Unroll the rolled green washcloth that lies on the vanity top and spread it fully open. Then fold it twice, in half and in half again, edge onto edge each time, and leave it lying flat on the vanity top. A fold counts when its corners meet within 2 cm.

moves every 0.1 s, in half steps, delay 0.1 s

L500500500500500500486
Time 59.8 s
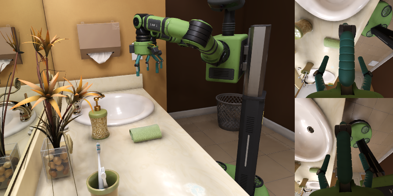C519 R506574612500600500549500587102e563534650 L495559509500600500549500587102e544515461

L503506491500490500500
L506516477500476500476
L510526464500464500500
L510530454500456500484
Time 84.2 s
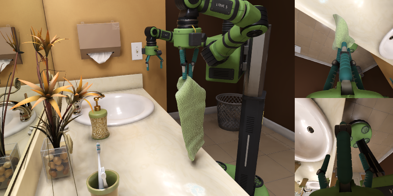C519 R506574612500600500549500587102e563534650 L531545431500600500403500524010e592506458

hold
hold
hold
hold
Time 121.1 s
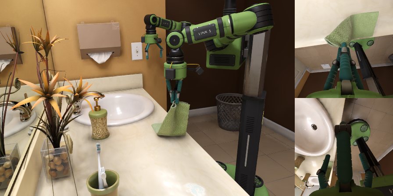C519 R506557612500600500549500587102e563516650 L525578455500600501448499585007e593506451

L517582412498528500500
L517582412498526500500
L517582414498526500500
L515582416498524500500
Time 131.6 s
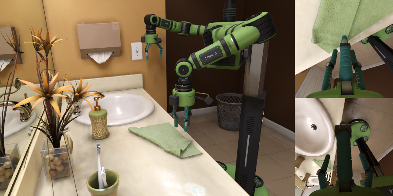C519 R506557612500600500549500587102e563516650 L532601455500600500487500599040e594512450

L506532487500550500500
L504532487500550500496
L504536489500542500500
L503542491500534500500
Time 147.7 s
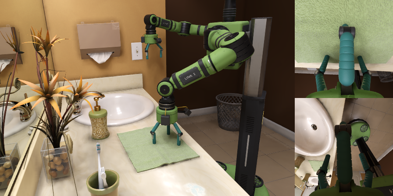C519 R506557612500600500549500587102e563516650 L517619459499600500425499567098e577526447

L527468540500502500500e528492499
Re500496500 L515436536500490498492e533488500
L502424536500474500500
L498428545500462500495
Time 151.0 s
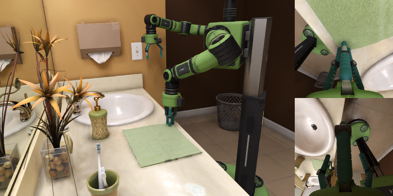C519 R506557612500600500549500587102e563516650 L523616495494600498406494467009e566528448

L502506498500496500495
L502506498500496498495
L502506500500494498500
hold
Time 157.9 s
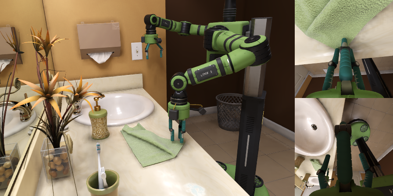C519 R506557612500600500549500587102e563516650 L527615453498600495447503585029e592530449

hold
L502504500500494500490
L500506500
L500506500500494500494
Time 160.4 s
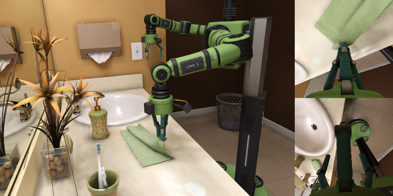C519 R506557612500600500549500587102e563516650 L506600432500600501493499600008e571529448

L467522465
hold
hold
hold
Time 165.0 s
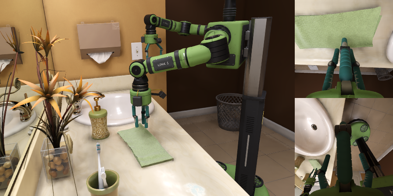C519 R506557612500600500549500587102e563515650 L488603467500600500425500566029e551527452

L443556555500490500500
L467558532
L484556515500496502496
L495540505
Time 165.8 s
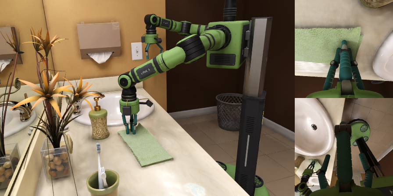C519 R506557613500600500549500587102e563515650 L478615476500600500420500560017e538527458

L500506498500496500495
L502506498500496500500
L502508498500496500497
L502508498500496498500
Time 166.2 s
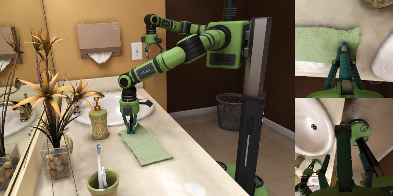C519 R506557612500600500549500587102e563516650 L478615477499600500419499559008e538527458

L502508498500496498500
L502508498500496498500
L502508498500496500500
L502508498500494500500
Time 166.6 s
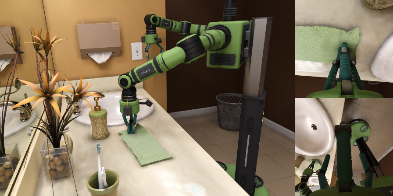C519 R506557612500600500549500587102e563516650 L478616477500600500418500557007e538527458

hold
hold
hold
hold
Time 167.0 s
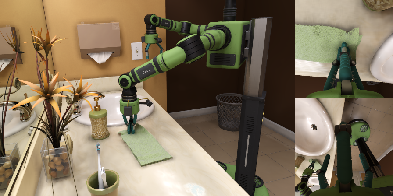C519 R506557612500600500549500587102e563516650 L478616477499600500416499555007e538527458

L506494501500508498500
L511484506500516498500
L519482513500520498500
L524486518500518500500
L522498518500512500500
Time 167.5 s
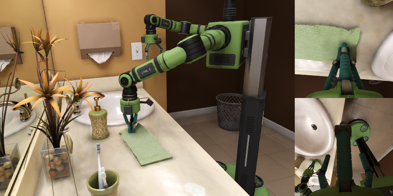C519 R506557612500600500549500587102e563516650 L480614478500600500421500561006e540527457

L517510513500508500510
L510512508
L505508503500504500527
L502500502500504500500
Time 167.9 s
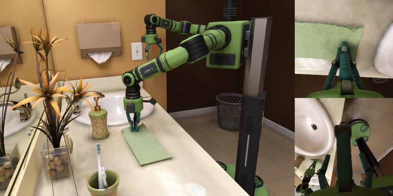C519 R506557612500600500549500587102e563515650 L482615480500600500423500564020e541527457

L502492500500504500518
L506462497500506500500e521506490
L511432492500510500522
L531418478500520500500
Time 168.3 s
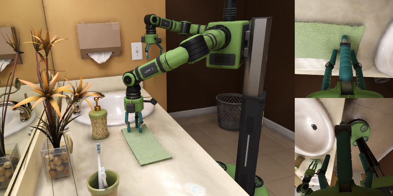C519 R506557612500600500549500587102e563516650 L483612480500600500425500566049e544528455

L552420464500530500528
L574432450500538500500
L580440445500540500500
L561458456500530498500
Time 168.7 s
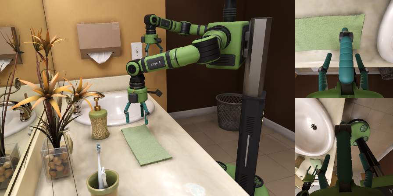C519 R506557612500600500549500587102e563516650 L490600475499600500436499577084e557528450

hold
L515492491
hold
hold
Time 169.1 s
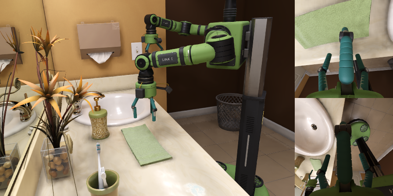C519 R506557612500600500549500587102e563516650 L497596470500600500444500583084e562527449

L500500500500500500500
L497504505500502500486
L473520529498512498500
L448542560493522497474
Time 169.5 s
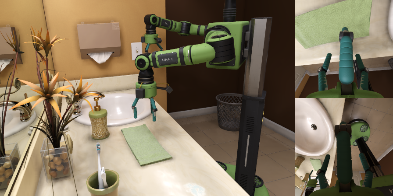C519 R506557612500600500549500587102e563516650 L497596471500600500444500583076e561527449

L426558585489532496500
L420566596489536494491
L430566584489532496500
L447566566493526497500
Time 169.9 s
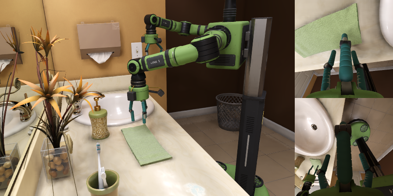C519 R506557612500600500549500587102e563516650 L486605482502600495458506591051e542527456

L467564541496516499500
L484560521498508500487
L493542507
L498524502500498502485
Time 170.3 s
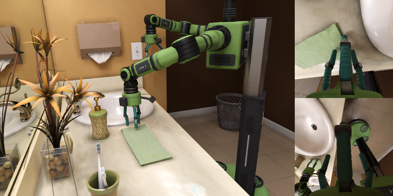C519 R506557612500600500549500587102e563516650 L480614489503600492467509594038e533528462

L500508500500496502500
L500506498500494500490
L500508498500496500490
L498508498500496500490
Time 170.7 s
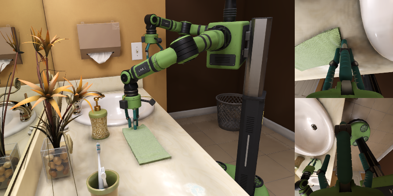C519 R506557613500600500549500587102e563516650 L481616489503600492465509593018e533528462

L500508498500496500491
L500508498500494500494
L500508498500494500495
hold
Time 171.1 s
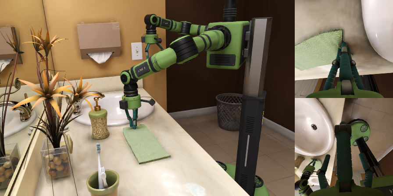C519 R506557612500600500549500587102e563516650 L480616489503600492463509592008e533528462

hold
L500508498500498500500
hold
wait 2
L507474481509506503500
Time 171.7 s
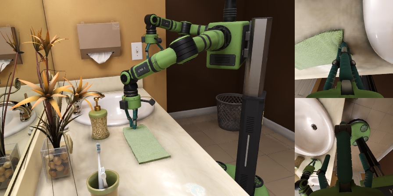C519 R506557612500600500549500587102e563516650 L480616489503600492461509592008e533528462

L514440463517512505500
L521410437517512505500e594492445
L529398422513508504500e596498448
L534406408
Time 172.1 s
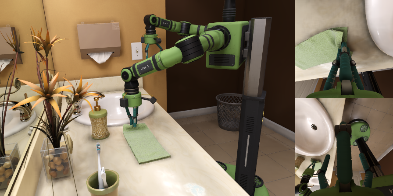C519 R506557612500600500549500587102e563516650 L482608483500600498466502594008e544527455

L537420400
L539440389
L541458379
L544478374500500500500
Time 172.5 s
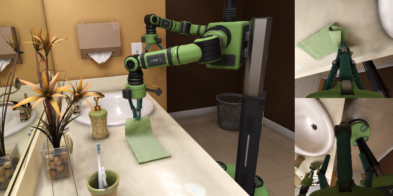C519 R506557612500600500549500587102e563516650 L488595468500600500466500594008e556528450

L546496372e558508485
L545518376
L542536381
L536558394
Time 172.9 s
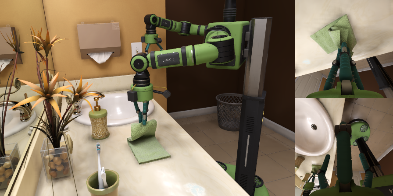C519 R506557612500600500549500587102e563516650 L494594451500600500466499594008e563528449

L532570409
L526578428
L521576445
L512556465
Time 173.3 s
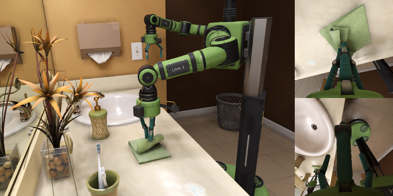C519 R506557612500600500549500587102e563516650 L500605435500600501466500594008e566530448

L505532481
hold
hold
hold
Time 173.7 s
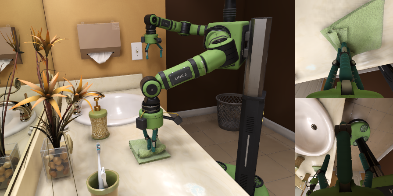C519 R506557612500600500549500587102e563516650 L501611432500600500466500594008e565531448

L496480513
L492460526e506498497
L487448539
L487452543
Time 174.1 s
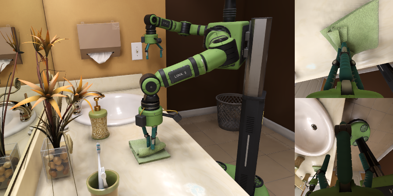C519 R506557612500600500549500587102e563516650 L500607434499600500466500594008e566530448

L490480526
L499510504
L503540485
L506552479
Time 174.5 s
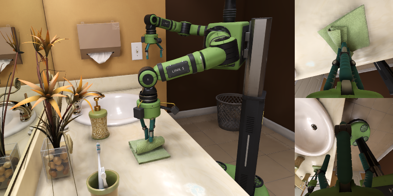C519 R506557612500600500549500587102e563516650 L499605437500600500466500594008e565530448

L505542485
hold
hold
hold
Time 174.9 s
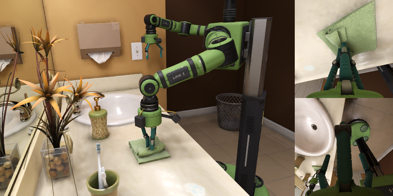C519 R506557612500600500549500587102e563516650 L499611435500600500466500594008e564531448

hold
L497470509
L492440522
L487414539e514490498
L481408554
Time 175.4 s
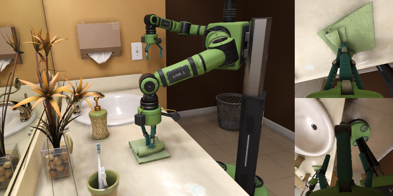C519 R506557612500600500549500587102e563516650 L499606437499600500466500594008e566529448

L476414569
L472424580
L468440593
L465456602
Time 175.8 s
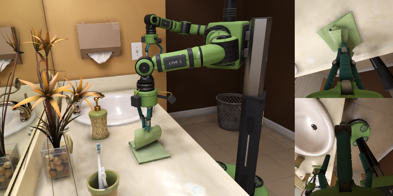C519 R506557612500600500549500587102e563516650 L495593447499600500466500594008e565528448

L464478606
L464498606
L466520604
L470532591
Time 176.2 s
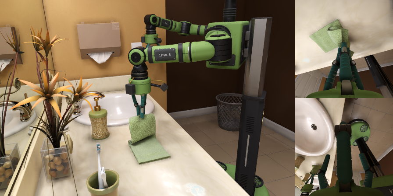C519 R506557612500600500549500587102e563516650 L490589461500600499466500594008e559527449

L486524537
L506506475e515506495
L524494420e543512488
L535494392e554510484
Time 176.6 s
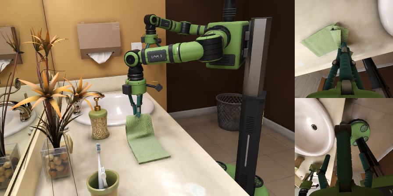C519 R506557613500600500549500587102e563516650 L487592468500600500466500594008e556527450

L538508385e550506487
L537526390e543504490
L533540399
L528554410
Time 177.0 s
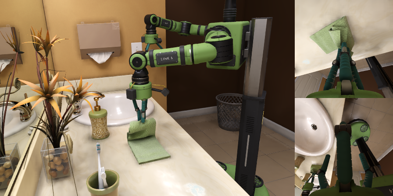C519 R506557612500600500549500587102e563516650 L493594452500600501466499594008e563528449

L525562424
L521568437
L517570450
L515568461
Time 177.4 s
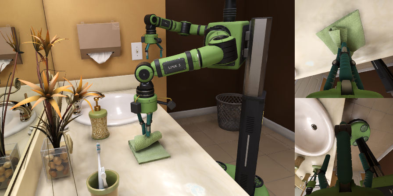C519 R506557612500600500549500587102e563516650 L497603440500600500466500594008e564529448

L510550474
L505530485
hold
hold
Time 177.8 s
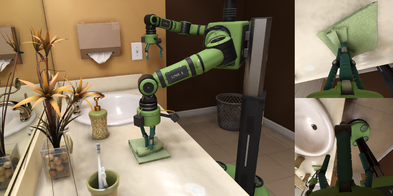C519 R506557612500600500549500587102e563516650 L499611436500600500466500594008e563530449

hold
hold
L501500494
L504500489500500500519
hold
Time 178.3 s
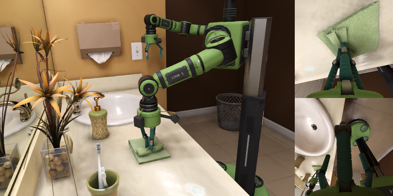C519 R506557612500600500549500587102e563516650 L499611435500600500466500594008e563530449

L503500493500496500540
L502500498500496500528
L500500498500494500540
L501508496500500500531
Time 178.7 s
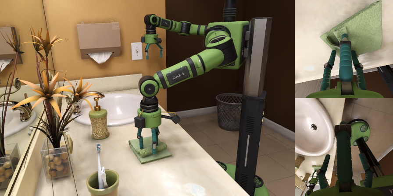C519 R506557612500600500549500587102e563516650 L499611434500600500465500594065e563530449

L504516489500504500521
L511520472
L517516450e500512500
L522510433500502500500e500512500
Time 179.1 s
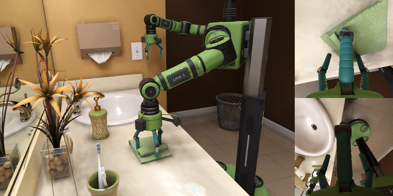C519 R506557612500600500549500587102e563516650 L500613431500600500466500594086e563530449

L527504424e500514500
L524486431
L519466446500498500508
L506440487500492500500
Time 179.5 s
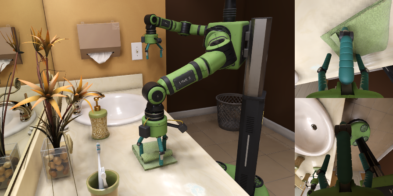C519 R506557612500600500549500587102e563516650 L504612420500600500467499594087e564532449

L495422529500484500513
L483416572498474500500
L476420594498470500500
L480444579500474498500
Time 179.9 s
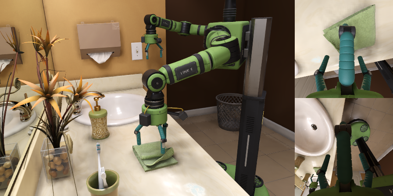C519 R506557612500600500549500587102e563516650 L502600427499600500457500590100e568528448

L487468549500484498500
hold
L497498507
hold
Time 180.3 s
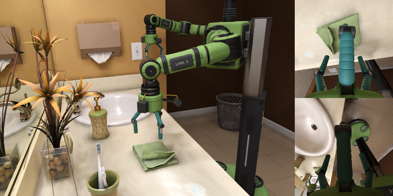C519 R506557612500600500549500587102e563516650 L501596433500600500451500587100e568526448

hold
hold
hold
hold
L502506498500484500490
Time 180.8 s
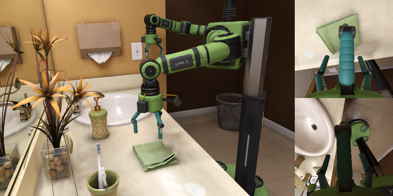C519 R506557612500600500549500587102e563516650 L501596433500600500451500587100e568526448

L503510495498470500480
L505516495498456500500e502508500
L507516493498450500487
L507518493498448500500
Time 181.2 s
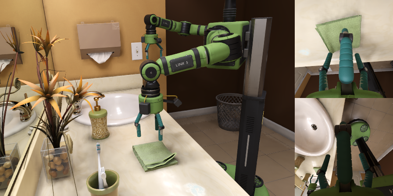C519 R506557612500600500549500587102e563516650 L501598433500600499438501579077e568526448

L507518493498446500488
L507518493496446501500
L507518493496448501488
L507516493496448501500
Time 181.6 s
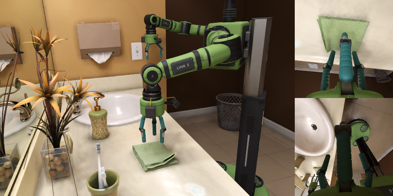C519 R506557612500600500549500587102e563516650 L502601431500600497417502555050e568527448

L507518493498448500488
L505518495498448500500
L503520495498450500496
L503528495498460500500e494512501
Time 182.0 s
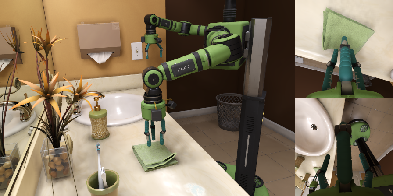C519 R506557612500600500549500587102e563516650 L503604430501600496405502530036e568527448

L503540495498470500500
L504552497
L504558497500492500516
L503546491
